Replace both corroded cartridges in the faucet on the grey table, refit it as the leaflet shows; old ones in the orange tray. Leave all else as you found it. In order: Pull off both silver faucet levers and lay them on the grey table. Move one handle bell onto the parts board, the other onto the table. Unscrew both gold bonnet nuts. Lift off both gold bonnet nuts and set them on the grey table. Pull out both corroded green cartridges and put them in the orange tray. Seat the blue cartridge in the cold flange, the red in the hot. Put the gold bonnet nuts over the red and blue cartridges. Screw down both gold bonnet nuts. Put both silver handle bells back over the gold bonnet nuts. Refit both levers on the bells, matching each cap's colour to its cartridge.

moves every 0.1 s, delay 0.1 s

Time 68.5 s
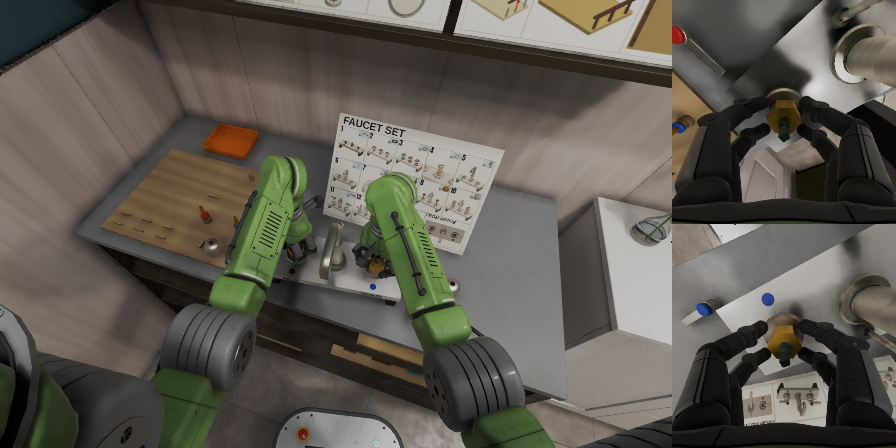C555 R522677347500600500418500558033t518475646i518524647m482524646r482476647e541617272 L472677357500600500563500422033t519524647i518475646m482476647r482525647e456614281 E506555

hold
R500500499500499500500t500502500i500497500m500498500r500504499 Lt500497500i500502500m500503500r500497500
Rt500504500i500495500m500495500r500506499 Lt500494500i500504500m500505500r500495500
R500499499500498500500t500504500 L501500499500499500500i500504500r500495500
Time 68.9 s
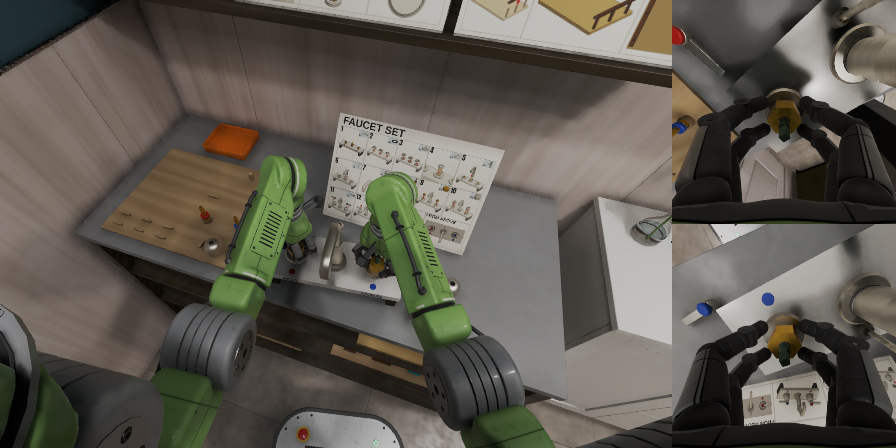C555 R522677347500600500418500557032t518476646i518524647m482524646r482477647e541617272 L472677357500600500563500422032t519523647i518476646m482476646r482524647e456614281 E506555

Rt500504500i500495500m500495500r500505500 Lt500494500i500504500m500505500r500495500
Rt500504500i500495500m500495500r500504500 Lt500494500i500504500m500505500r500495500
Rt500504500i500495500m500495500r500504500 L500499499t500494500i500504500m500505500r500495500
Rt500504500i500495500m500499500r500499500 Lt500500499i500504500m500501500r500495500
